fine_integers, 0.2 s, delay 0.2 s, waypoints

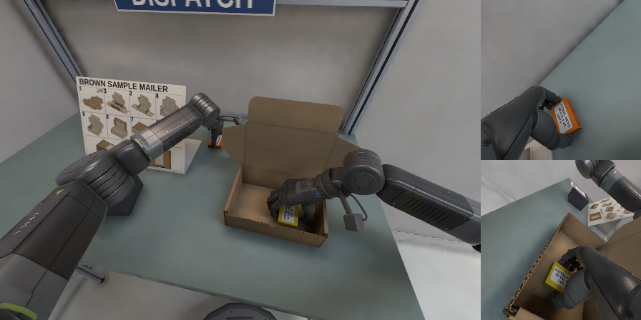R 356 -138 18, 0 0 -100, 26 97 0, 62, tips 15 8 125, 21 86 125, 4 86 126, -12 85 122, -27 87 109. L 687 83 17, 2 12 -99, -98 18 0, 68, tips 14 -9 124, 20 -93 128, 4 -90 125, -12 -90 122, -28 -92 108. Base. Head -1 42. Camera 102 -3 491, 71 -1 -71, -1 -100 0
35587,-13846,1845,4042,31119,-21,6245,1533,820,12458,2081,8581,12548,433,8550,12576,-1250,8537,12165,-2745,8734,10942,68668,8336,1733,-19544,23378,1147,6811,1439,-856,12423,2024,-9302,12764,413,-9033,12520,-1215,-9038,12211,-2788,-9159,10778,0,0,0,-141,7351

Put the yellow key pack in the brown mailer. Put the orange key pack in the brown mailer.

35587,-13846,2845,4223,31128,-16,6273,1542,784,12456,2081,8538,12550,438,8574,12579,-1246,8561,12165,-2737,8707,10938,68668,8336,1733,-19421,23509,1179,5356,1485,-3062,12146,2021,-9033,12768,399,-7924,12417,-1171,-8557,12147,-2800,-9162,10777,61,18,5,-152,7345
